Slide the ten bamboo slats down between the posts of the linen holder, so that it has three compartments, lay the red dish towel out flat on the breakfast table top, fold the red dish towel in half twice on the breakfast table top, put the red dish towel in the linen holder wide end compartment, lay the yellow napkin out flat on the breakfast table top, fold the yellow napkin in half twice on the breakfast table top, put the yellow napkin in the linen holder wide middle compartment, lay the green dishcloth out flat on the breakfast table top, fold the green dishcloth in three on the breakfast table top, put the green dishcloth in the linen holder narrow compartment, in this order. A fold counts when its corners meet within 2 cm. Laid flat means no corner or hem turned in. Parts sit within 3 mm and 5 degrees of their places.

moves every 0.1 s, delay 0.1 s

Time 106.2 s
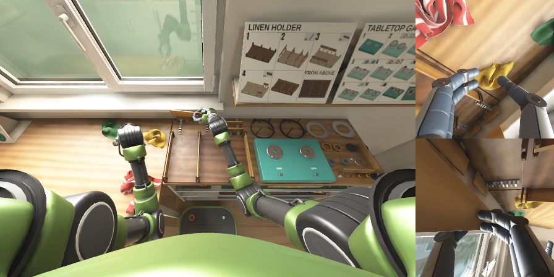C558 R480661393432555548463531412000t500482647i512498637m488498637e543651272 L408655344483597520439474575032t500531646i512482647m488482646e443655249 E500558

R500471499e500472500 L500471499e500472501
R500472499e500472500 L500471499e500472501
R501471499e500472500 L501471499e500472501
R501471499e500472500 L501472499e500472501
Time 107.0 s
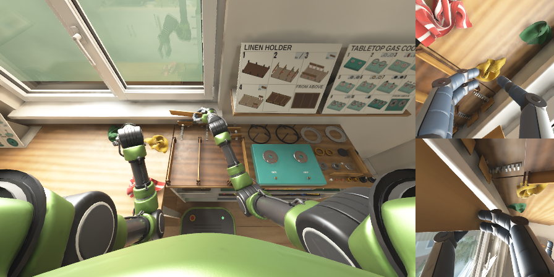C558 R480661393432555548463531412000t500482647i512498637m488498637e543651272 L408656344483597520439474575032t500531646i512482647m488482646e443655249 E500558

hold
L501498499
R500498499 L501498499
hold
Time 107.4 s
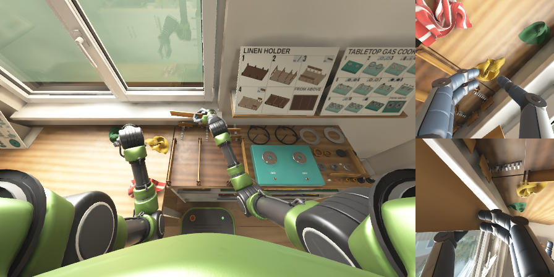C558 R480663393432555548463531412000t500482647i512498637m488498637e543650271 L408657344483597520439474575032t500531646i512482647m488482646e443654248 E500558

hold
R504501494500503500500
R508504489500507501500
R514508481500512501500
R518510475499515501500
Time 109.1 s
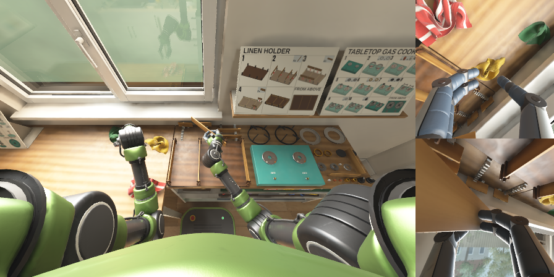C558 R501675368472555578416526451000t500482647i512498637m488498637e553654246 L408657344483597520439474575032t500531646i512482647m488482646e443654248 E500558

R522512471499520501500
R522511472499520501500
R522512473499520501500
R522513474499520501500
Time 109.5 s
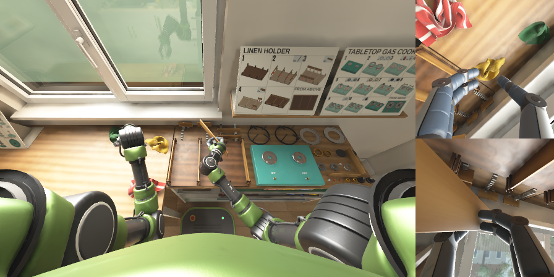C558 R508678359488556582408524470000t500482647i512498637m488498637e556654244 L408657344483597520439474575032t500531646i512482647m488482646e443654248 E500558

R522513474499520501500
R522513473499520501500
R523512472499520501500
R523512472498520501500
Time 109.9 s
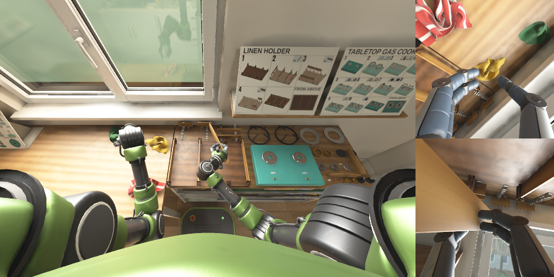C558 R516683351506557582403523491000t500482647i512498637m488498637e557654243 L408657344483597520439474575032t500531646i512482647m488482646e443654248 E500558

R523512472498520501500
R522513473498519501500
R520519475499518501500
R517525479499515501500
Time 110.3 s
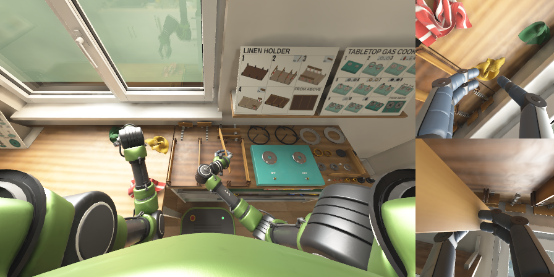C558 R523687342522558578403522512000t500482647i512498637m488498637e557654243 L408657344483597520439474575032t500531646i512482647m488482646e443654248 E500558

R511527486499510501500
R506523492
R502515497
R501508499500501500500
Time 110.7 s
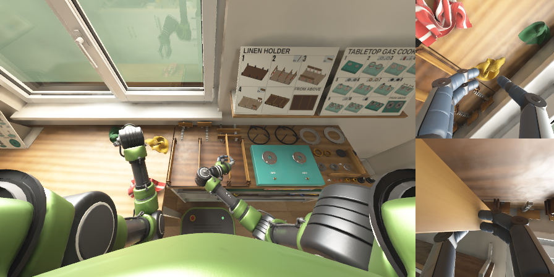C558 R528695337532559574405521524000t500482647i512498637m488498637e557654243 L408657344483597520439474575032t500531646i512482647m488482646e443654248 E500558

hold
hold
hold
R500500499
R499501500500501500500
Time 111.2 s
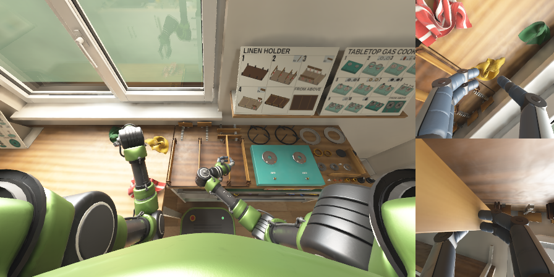C558 R528697337532559574405521525000t500482647i512498637m488498637e557654243 L408657344483597520439474575032t500531646i512482647m488482646e443654248 E500558

R499502500
R500503500
R501504499
R501504499
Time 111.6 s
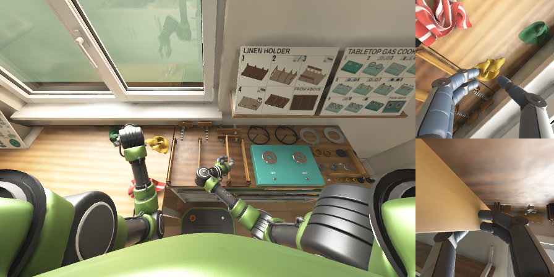C558 R528698337533559574406521526000t500482647i512498637m488498637e556654244 L408657344483597520439474575032t500531646i512482647m488482646e443654248 E500558

R500505499
R500506499
R501507499
R501506499
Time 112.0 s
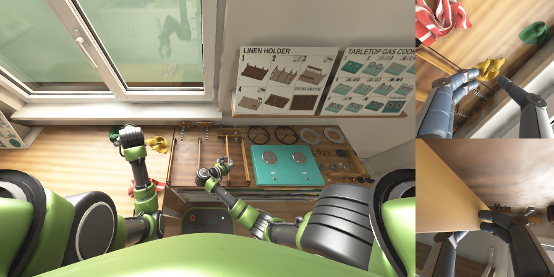C558 R528699337533559574406521526000t500482647i512498637m488498637e556654244 L408657344483597520439474575032t500531646i512482647m488482646e443654248 E500558

R501504499
hold
hold
hold
R500503500
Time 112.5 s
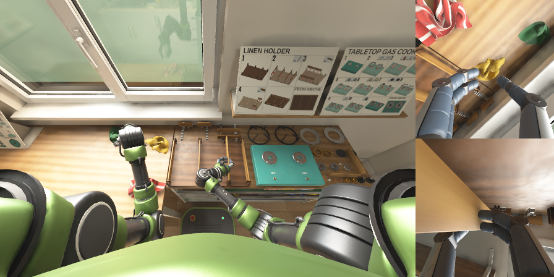C558 R528701337533559574406521526000t500482647i512498637m488498637e555654244 L408657344483597520439474575032t500531646i512482647m488482646e443654248 E500558

R500506500
R500511499
R501515499
R500518499
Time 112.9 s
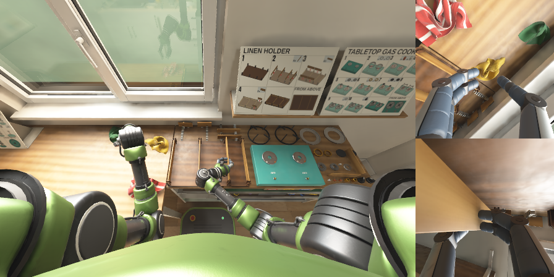C558 R528703338533559574406521526000t500482647i512498637m488498637e555654245 L408657344483597520439474575032t500531646i512482647m488482646e443654248 E500558

R500519500
R500517500
R500515500
R500512500
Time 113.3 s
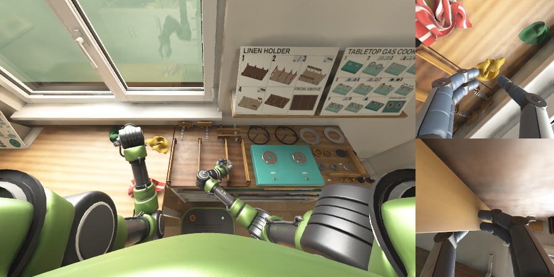C558 R528709338533559574406521526000t500482647i512498637m488498637e554654246 L408657344483597520439474575032t500531646i512482647m488482646e443654248 E500558

R500509500
R500505499
hold
hold
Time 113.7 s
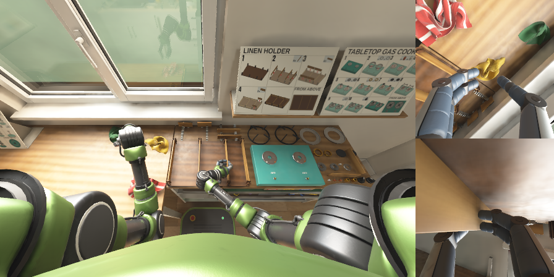C558 R528712338533559574406521526000t500482647i512498637m488498637e553654247 L408657344483597520439474575032t500531646i512482647m488482646e443654248 E500558

R500500499
hold
hold
R500501498
hold
R499502497
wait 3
R500500497
R500499497
hold
R500499497
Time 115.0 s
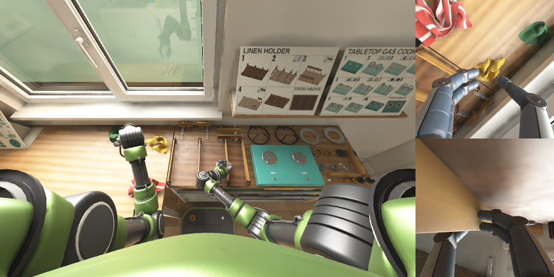C558 R527712337533559574406521526000t500482647i512497636m488497636e553654246 L408657344483597520439474575032t500531646i512482647m488482646e443654248 E500558

hold
hold
hold
Rt500491500i500508507m500508507
Rt500484499i500519509m500519509
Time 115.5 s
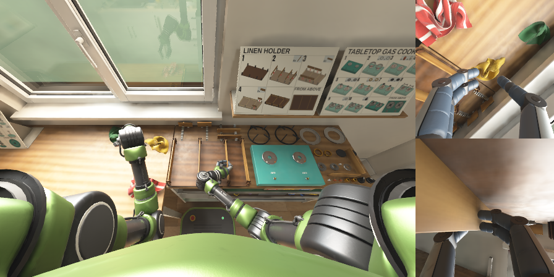C558 R527712337533559574406521526000t500481647i512497636m488497636e553654246 L408657344483597520439474575032t500531646i512482647m488482646e443654248 E500558

Rt500485498
Ri500518505m500518505
Rt500503499i500511502m500511502
Rt500508500i500505501m500505501
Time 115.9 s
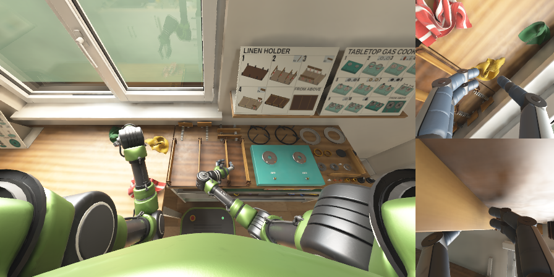C558 R527712337533559574406521526034t500466646i512517646m488517646e553654246 L408657344483597520439474575032t500531646i512482647m488482646e443654248 E500558

Rt500508500
Rt500505500i500499500m500499500
hold
hold
hold
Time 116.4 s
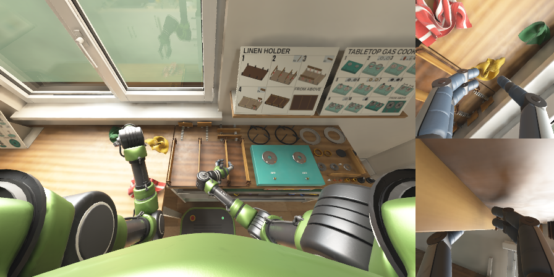C558 R527712337533559574406521526028t500475646i512520646m488520646e553654246 L408657344483597520439474575032t500531646i512482647m488482646e443654248 E500558

R501492499m500500501
R502484499
R502472500
R502465502499499499500
R503466507497494497500
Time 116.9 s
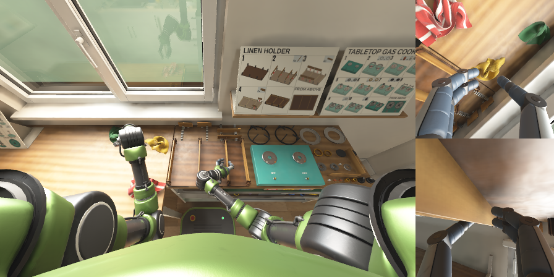C558 R528708337533559574406521526027t500476646i512520646m488520647e554654245 L408657344483597520439474575032t500531646i512482647m488482646e443654248 E500558

R504473512495489495500
R507482517493485493500
R508487519492482492500
R508490521491481491500
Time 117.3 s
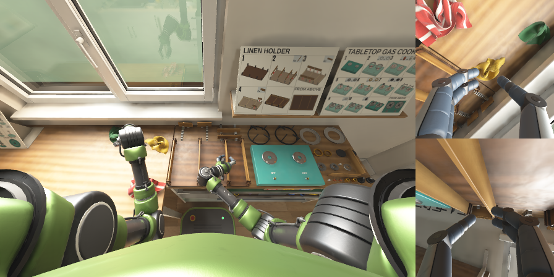C558 R529699340529562573405526516027t500476646i512520646m488520647e557654243 L408657344483597520439474575032t500531646i512482647m488482646e443654248 E500558

R508491521491480491500
R507492521491481491500
R507492520491481492500
R506492521491481492500
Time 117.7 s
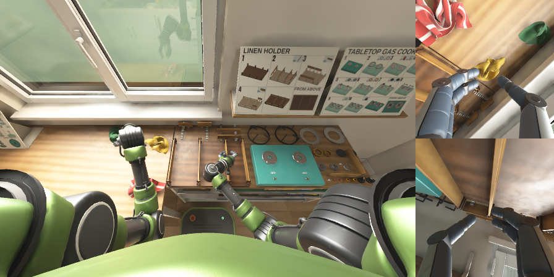C558 R531697347519567572407535492027t500476646i512520646m488520647e558654240 L408657344483597520439474575032t500531646i512482647m488482646e443654248 E500558

R506491522491480492500
R506491522491480491500
R506491521491480491500
R507492521491481491500
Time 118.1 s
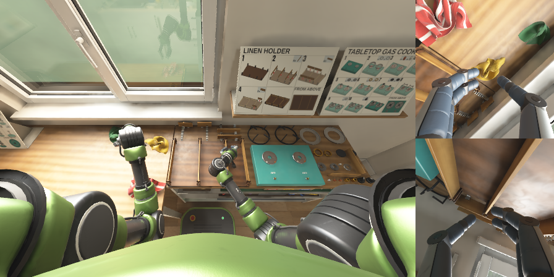C558 R532694354511573567414541469027t500476646i512520646m488520647e558654239 L408657344483597520439474575032t500531646i512482647m488482646e443654248 E500558

R507493521491481492500
R508496521491481492500
R507499520491481492500
R507501519491481491500
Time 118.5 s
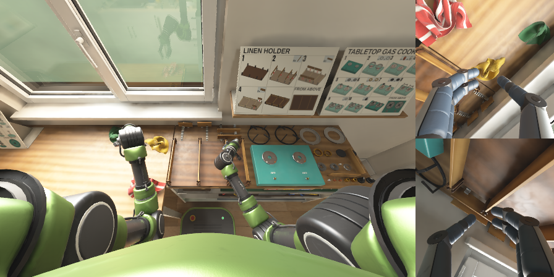C558 R534693361504579561427544448027t500476646i512520646m488520647e556654240 L408657344483597520439474575032t500531646i512482647m488482646e443654248 E500558

R507502518491480491500
R507503518491480492500
R508503519491480492500
R507503519491481492500
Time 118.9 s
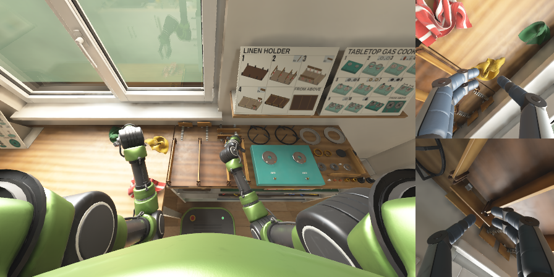C558 R536694367500585552445544429027t500476646i512520646m488520647e554654244 L408657344483597520439474575032t500531646i512482647m488482646e443654248 E500558

R507502519491481491500
R506502519491481491500
R507501519491481491500
R507501519491480492500
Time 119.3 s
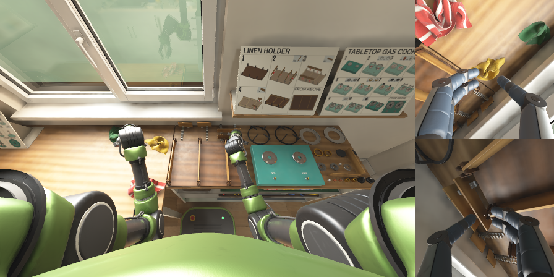C558 R538695373498590543465540415027t500476646i512520646m488520647e553654250 L408657344483597520439474575032t500531646i512482647m488482646e443654248 E500558

R507502519490480492500
R507504521491481492500
R507507522491482492500
R506509522494487494500
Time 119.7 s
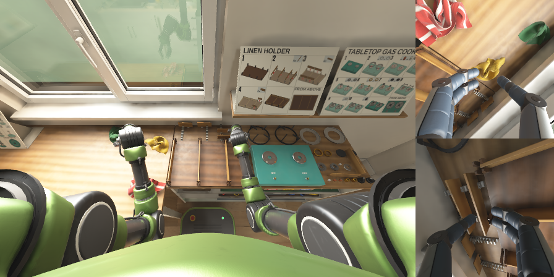C558 R540696379499594533487532406027t500476646i512520646m488520647e552653259 L408657344483597520439474575032t500531646i512482647m488482646e443654248 E500558

R504511519
R502508513
hold
R501501502500499500500
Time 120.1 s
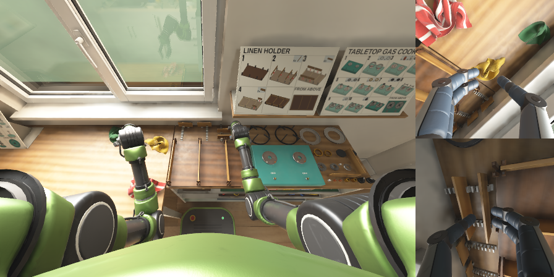C558 R541700385500596527499527404027t500476646i512520646m488520647e551652267 L408657343483597520439474575032t500531646i512482647m488482646e443654248 E500558

hold
hold
hold
R500499499
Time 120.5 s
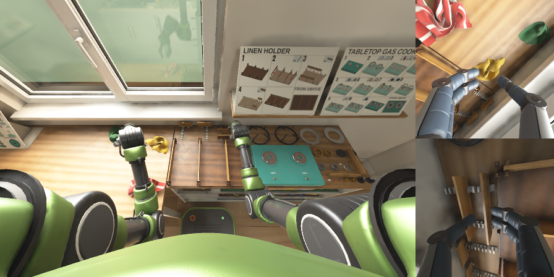C558 R541700386500596527500527404027t500476646i512520646m488520647e551652268 L408657343483597520439474575032t500531646i512482647m488482646e443654248 E500558

R500501499
R500504498
R500510498
R501517499
R502522499
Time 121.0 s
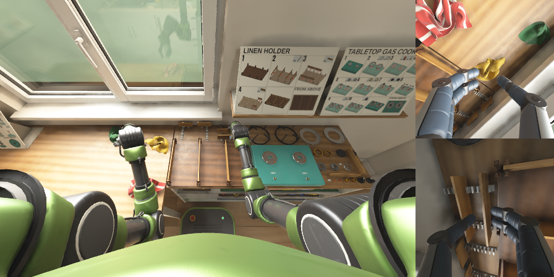C558 R541702386500596527500527404027t500476646i512520646m488520647e551652268 L408657344483597520439474575032t500531646i512482647m488482646e443654248 E500558

R502523500500501500500
R502521499
R501517499
R500511498
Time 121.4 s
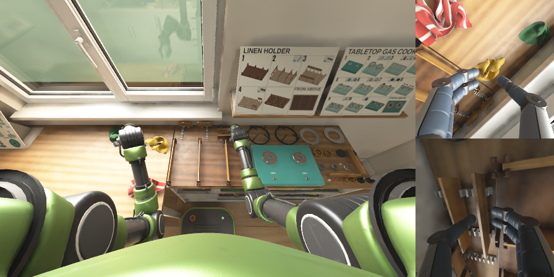C558 R542709386500596527500527404027t500476646i512520646m488520647e551651268 L408657343483597520439474575032t500531646i512482647m488482646e443654248 E500558

R500506498
hold
hold
hold
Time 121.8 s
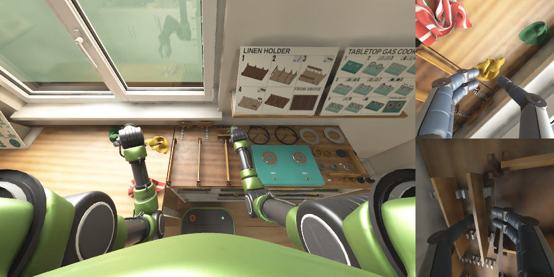C558 R542711386500596527500527404027t500476646i512520646m488520647e551651269 L408657344483597520439474575032t500531646i512482647m488482646e443654248 E500558

Rt500510500i500490501m500492500
Rt500515500i500481493m500480492
Ri500480492m500480492
Rt500509499i500485492m500484492
Rt500513498i500489494m500488494
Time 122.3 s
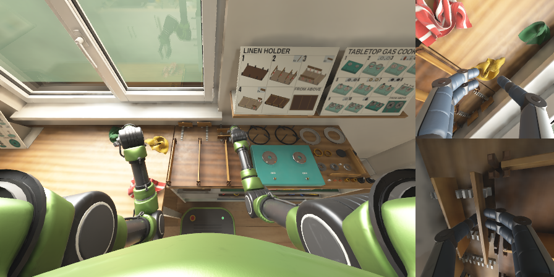C558 R542711386500596527500527404002t500485647i512504642m488504642e551651269 L408657343483597520439474575032t500531646i512482647m488482646e443654248 E500558

Rt500518495i500484490m500483489
Rt500522492i500483488m500483488
Rt500527488i500483488m500483488
Rt500528486
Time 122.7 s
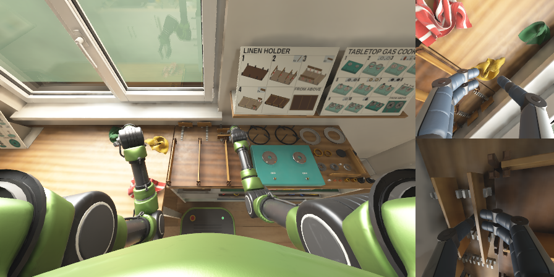C558 R542711386500596527500527404000t500485649i512500640m488500640e551651269 L408657343483597520439474575032t500531646i512482647m488482646e443654248 E500558

Ri500483488m500483488
hold
hold
R500497499
R500493499
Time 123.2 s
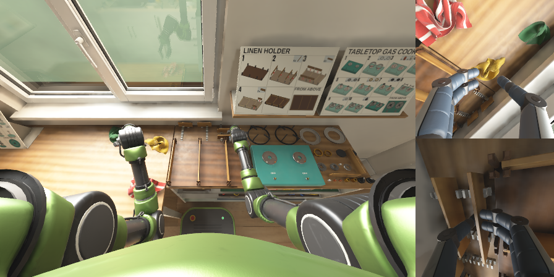C558 R542711386500596527500527404000t500485648i512500639m488500639e551651268 L408657343483597520439474575032t500531646i512482647m488482646e443654248 E500558

R500488499
R500482499
R500477499
R500474499
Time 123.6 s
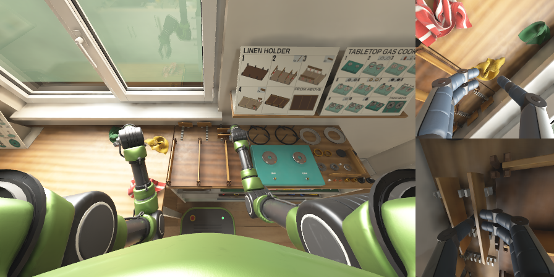C558 R542709386500596527500527404000t500485648i512500639m488500639e551652268 L408657343483597520439474575032t500531646i512482647m488482646e443654248 E500558

R500471498
R499471497
R498474495
R497480493
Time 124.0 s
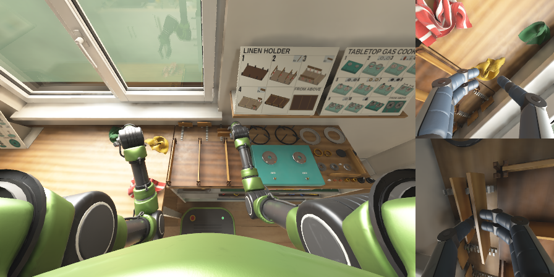C558 R542700386500596527500527404000t500485648i512500639m488500639e551652268 L408657343483597520439474575032t500531646i512482647m488482646e443654248 E500558

R497487494
hold
hold
hold
